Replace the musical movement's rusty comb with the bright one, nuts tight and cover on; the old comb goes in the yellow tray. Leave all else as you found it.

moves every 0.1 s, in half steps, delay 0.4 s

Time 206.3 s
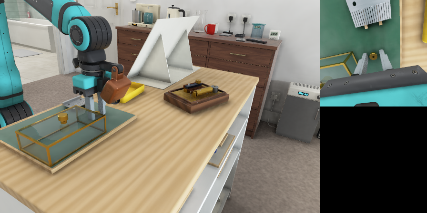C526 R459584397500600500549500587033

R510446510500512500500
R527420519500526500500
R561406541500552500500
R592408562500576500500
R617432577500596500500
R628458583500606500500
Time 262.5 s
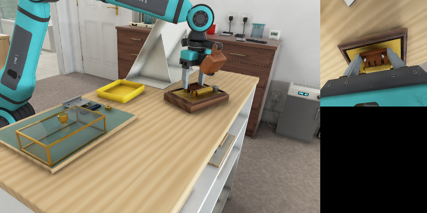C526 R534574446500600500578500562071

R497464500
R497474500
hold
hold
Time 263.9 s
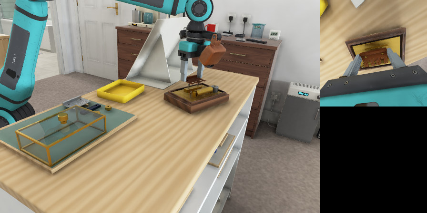C526 R531567444500600500577501564071

R344490502499472501500
R342492524498472501500
R344492548500472500500
R349494564500474500500
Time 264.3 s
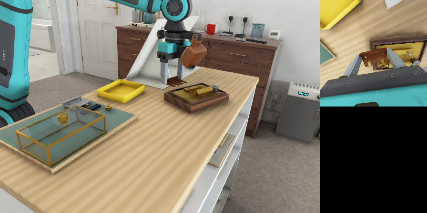C526 R512566435500600500568499574071

R371498573500476500500
R396506572500478500500
R433524556
R462538535501490502500
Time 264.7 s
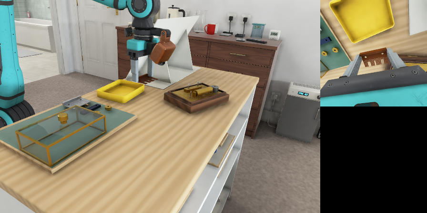C526 R486565437500600500555500584071

R482540518
R492530506
R495516503
hold
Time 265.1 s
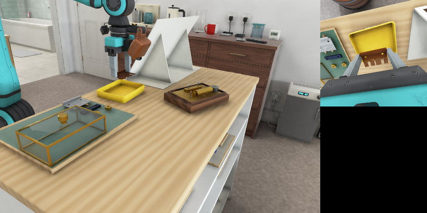C526 R468566448501600499544500590071

hold
hold
hold
hold
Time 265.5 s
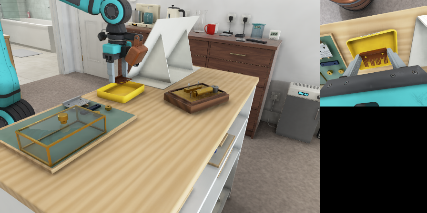C526 R466572450500600500542500591071

hold
R501498502
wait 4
R497500499
R495506498500502500500
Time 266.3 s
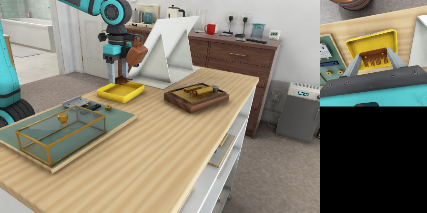C526 R466573450500600500542500591071

R495518498
R497532499
R498542501
R498546501
R498540501
R496532502
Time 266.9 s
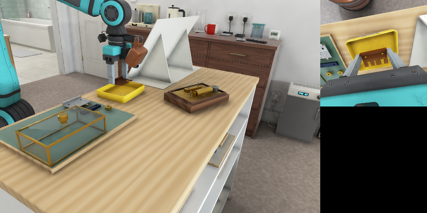C526 R466574450500600500543500590071

R496522500
R496512500
hold
R498500501
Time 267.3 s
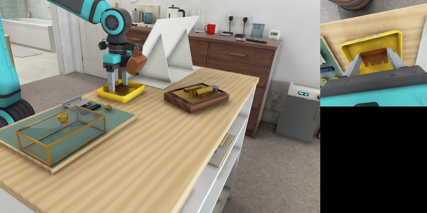C526 R466581450500600500543500590071

hold
hold
R498500501500500500515
hold
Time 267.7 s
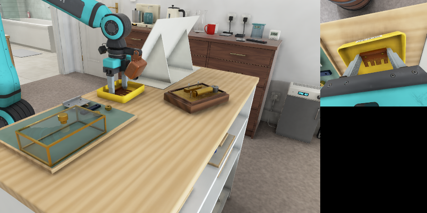C526 R465584450500600500543500590071

hold
hold
R498496501
R498486501
R496462497
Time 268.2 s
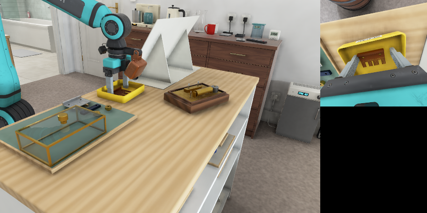C526 R465584450500600499543501590086

R496430491
R481410474
R455404448500502500500
R431418420500504500500
R413444397500506500500
R406476383500508500500
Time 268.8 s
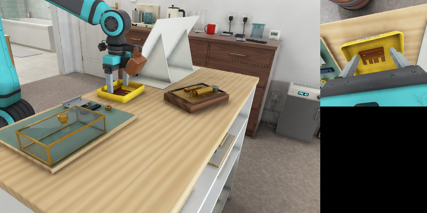C526 R465580450500600499543501590086

R399504378500508500500
R402528386500508500500
R408546402498506501500
R429550427
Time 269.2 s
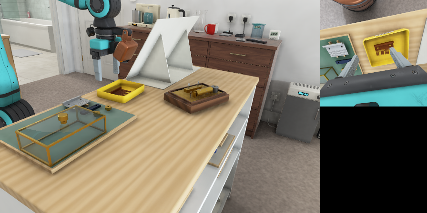C526 R457566439500600500544500590086

R455540456
R479524479
hold
R497504499
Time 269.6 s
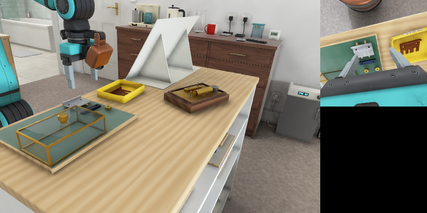C526 R441569420501600501548499588086

hold
hold
hold
R501500502
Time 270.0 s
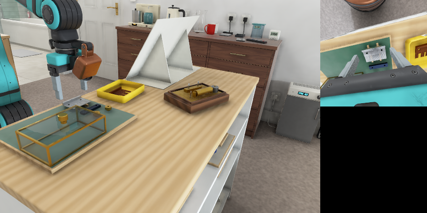C526 R436574414500600500549500587086

R501504502500502500500
R501512502
R500522500
R498528501
R497528499
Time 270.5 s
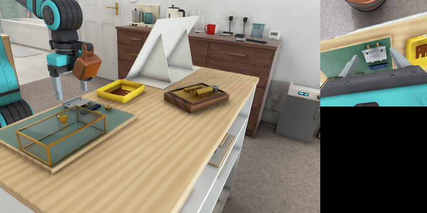C526 R436575415500600500549500587086

R497520499
R497512499
hold
hold
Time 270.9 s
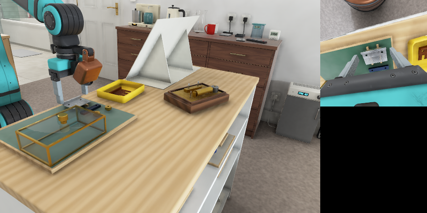C526 R436579415500600500549500587086

hold
R498498501500500500478
hold
hold
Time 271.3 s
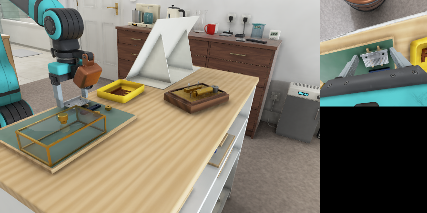C526 R436581414500600500549500587086

hold
R498492501
R498482501500500500493
R500470500
R500464500
R498468501
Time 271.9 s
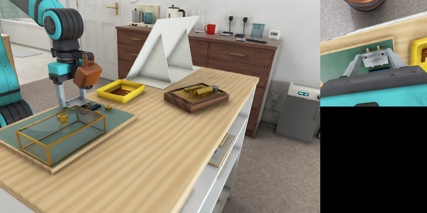C526 R436581414500600500549500587071

R498478501
hold
hold
hold
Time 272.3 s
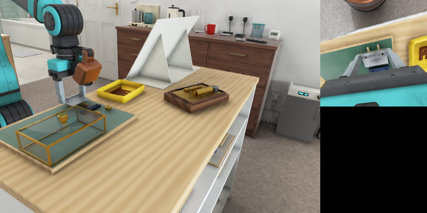C526 R436577414500600500550500587071

R509486504
R526474506500502500500
R564458512500506500500
R602448518500512500500
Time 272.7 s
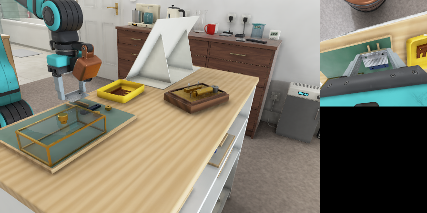C526 R436575414500600500550500587071

R632458524500514500500
R646472533502516499500
R652486538502516499500
R653492542501518497500
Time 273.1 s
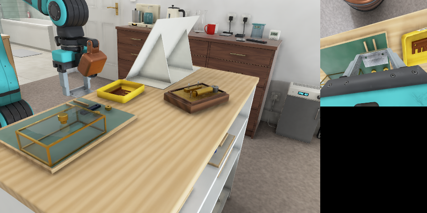C526 R442571415500600500551500586071

R652494542500518497500
R652496544500518497500
R651502544502516499500
R652506546500516500500
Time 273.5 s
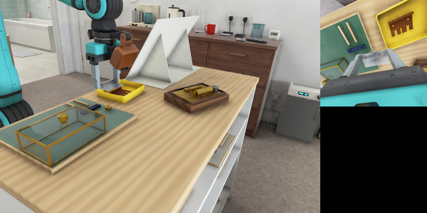C526 R466566420499600500559501581071

R652508553500516500500
R650506561500518497500
R650502567500518497500
R647498568500518497500
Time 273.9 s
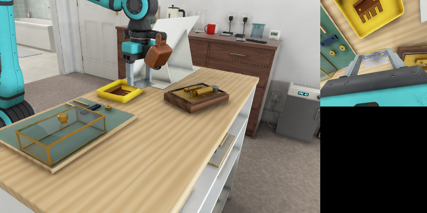C526 R491566427500600500566500575071

R632496562501516499500
R609496555501512499500
R571498537501508498500
R537498521
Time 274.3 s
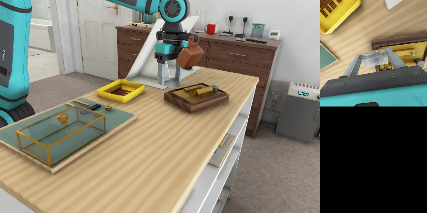C526 R516567437500600499573501568071

R514500509
hold
hold
hold
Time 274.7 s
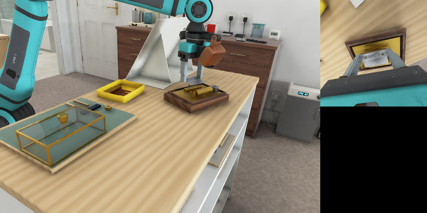C526 R533568445500600500578500563071

hold
hold
hold
hold
hold
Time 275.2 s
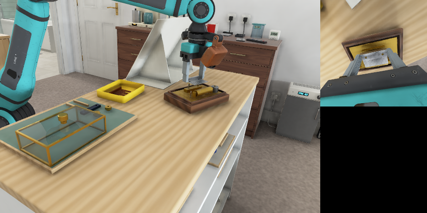C526 R534568446500600500578500563071

hold
R496496499500502500500
hold
R494500498
R497504498
R497508498
R498510499
R497510500
R497510500
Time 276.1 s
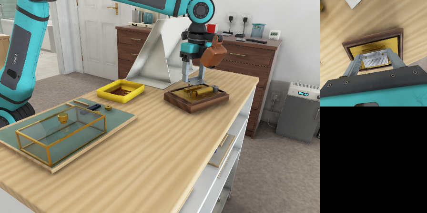C526 R534568446500600500579500562071

R497508500
R498504499
R497500498
R494496495
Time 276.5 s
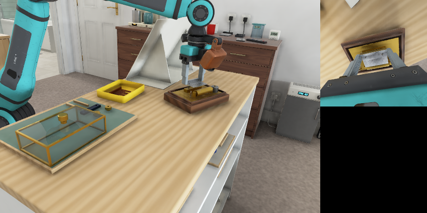C526 R534570446500600500579500562071

R497496495
R499496494
R500496497
R502496501
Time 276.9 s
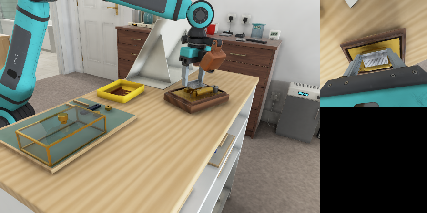C526 R534571446500600500579500562071

R499496502
R496494502
R493496499
R492496497
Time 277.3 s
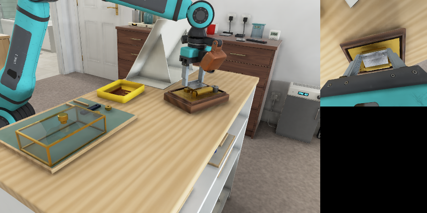C526 R534571446500600500578500562071

R495498496
R498498493
R499500494
R500500497
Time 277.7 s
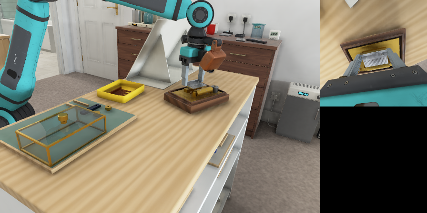C526 R534571446500600500579500562071

R498500499
R497502500
R496506499
R497510498
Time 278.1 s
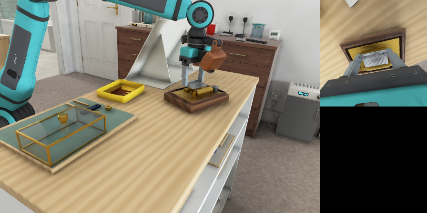C526 R534571446500600500578500562071

R496510499
R496508499
R496504499
hold
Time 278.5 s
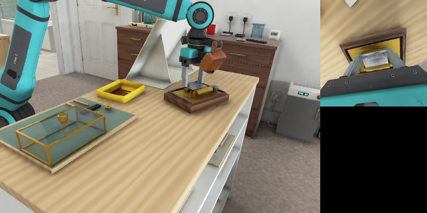C526 R534572446500600500579500562071

hold
R496500499500500500515
hold
hold
hold
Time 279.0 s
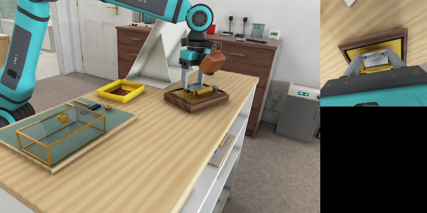C526 R534574446500600500578500562071

R498492499
R500480500
R494464498
R484448495500498500500
R459448481500494500500
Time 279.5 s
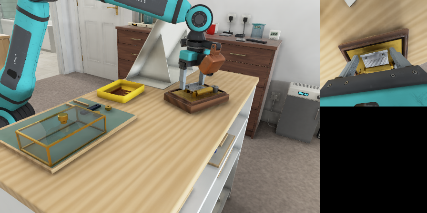C526 R534574446500600500579500562086

R427460460500490500500
R396476442500486500500
R374488432500482500500
R362494428500482500500
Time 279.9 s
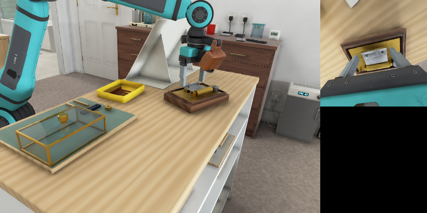C526 R533570446500600500578500562086

R354500426500480500500
R350502428500480500500
R351500428500480500500
R353498429499480501500
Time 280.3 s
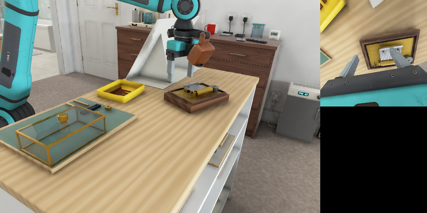C526 R519565438500600500574500567086

R353498429498480501500
R353506429498480501500
R356520425498480501500
R366538429498482501500
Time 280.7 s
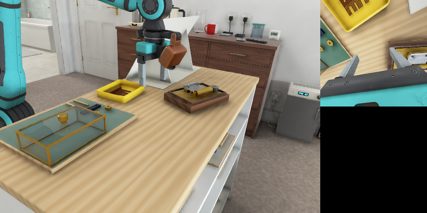C526 R496566426501600500566499575086

R380556439498484501500
R408558457498488501500
R440546476
R468526489
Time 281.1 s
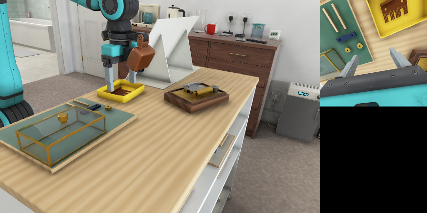C526 R472567414501600500557499582086

hold
hold
hold
R498498501
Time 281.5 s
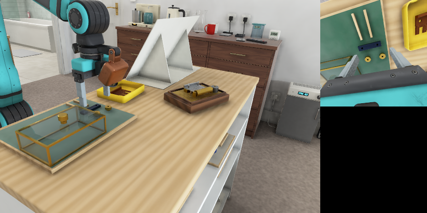C526 R455576406501600500550500586086

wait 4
R499498503
hold
hold
R499498503
hold
hold
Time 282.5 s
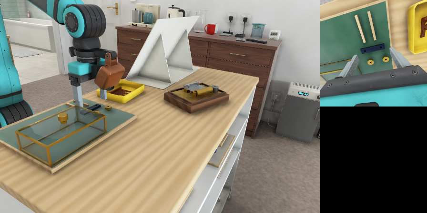C526 R454577405500600499550500587086

R498502501
R496508500500498500500
R494520501
R493530500
R496530500
R497522502
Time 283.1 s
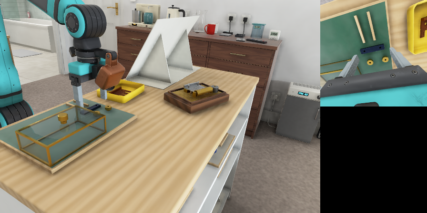C526 R454578406500600499550500587086

hold
R499502503
hold
R500498500500500500478
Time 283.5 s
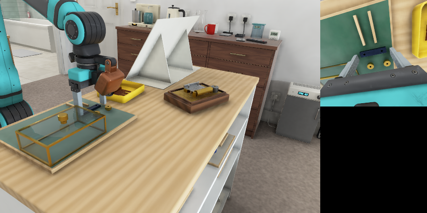C526 R453582406500600500549500587086

R498498501
hold
hold
R498496501
R498486501500500500493
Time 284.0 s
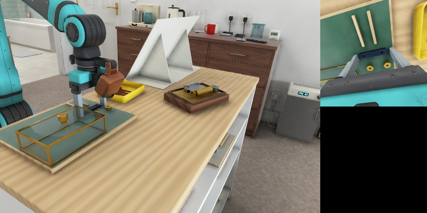C526 R453583406500600500549500587086

R499476503
R499466503
R499464503
R498472501
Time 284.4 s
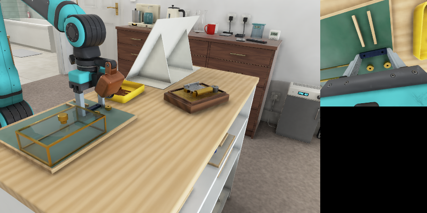C526 R453583406500600500549500587071

hold
hold
hold
hold
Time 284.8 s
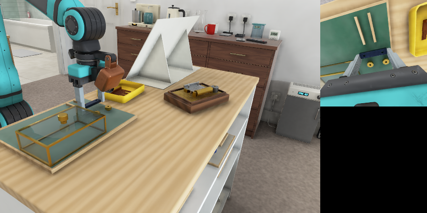C526 R453578406500600500549500587071

R510486506
R523472512500502500500
R559448527500508500500
R592434540500512500500
R621442552500516500500
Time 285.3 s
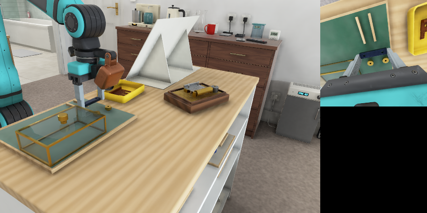C526 R453577406500600500549500587071

R631460561502518499500
R638482566502518499500
R641492569502520499500
R644498574502520499500
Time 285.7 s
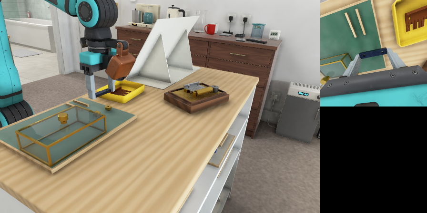C526 R463569410500600499553501585071

R645502575500520497500
R644502573500520497500
R644500569500520497500
R645500565501520499500
